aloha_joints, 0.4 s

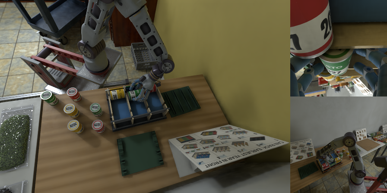R joints 8 20 115 -33 71 68, 690 -181 887, -40 -47 -79, 59 -79 17, 59, tips 18 -38 147, 18 37 146, -18 36 147, -18 -37 146. Torso joints 261. Base. Camera 791 -529 1561, -6 47 -88, 93 34 12
[0.134, 0.355, 2.012, -0.579, 1.233, 1.178, 0.47, 0.018, -0.038, 0.147, 0.018, 0.037, 0.146, -0.018, 0.036, 0.147, -0.018, -0.037, 0.146, 0.261, 0.000, 0.000, 0.000]

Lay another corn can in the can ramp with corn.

[0.192, 0.241, 2.032, -0.540, 1.224, 1.067, 0.52, 0.018, -0.041, 0.147, 0.018, 0.041, 0.146, -0.018, 0.041, 0.147, -0.018, -0.041, 0.146, 0.261, 0.000, 0.000, 0.000]
